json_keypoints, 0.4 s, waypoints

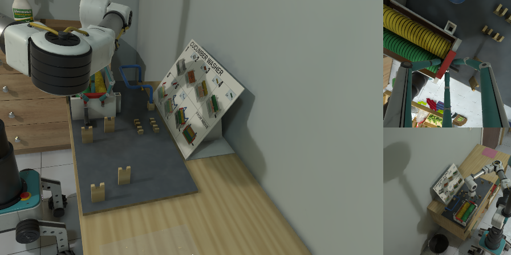R 375 -146 107, -3 8 -100, -8 -99 -8, 39, tips 0 -26 199, 22 13 199, -23 13 200. Base. Camera 245 -1051 635, 42 71 -57, 90 -41 16
{"arm": {"points": [378.5, -155.8, 226.3, 377.7, -116.4, 109.1, 373.0, -175.3, 104.3], "thumb": [0.0, -26.5, 199.1], "index": [21.9, 12.8, 198.9], "middle": [-22.6, 13.3, 199.8]}, "base": [0.0, 0.0, 0.000]}

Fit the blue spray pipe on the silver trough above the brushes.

{"arm": {"points": [392.7, -145.5, 261.4, 398.2, -106.5, 143.9, 383.1, -166.2, 139.6], "thumb": [0.0, -27.5, 200.1], "index": [23.1, 13.3, 199.4], "middle": [-23.6, 13.3, 199.8]}, "base": [0.0, 0.2, 0.000]}
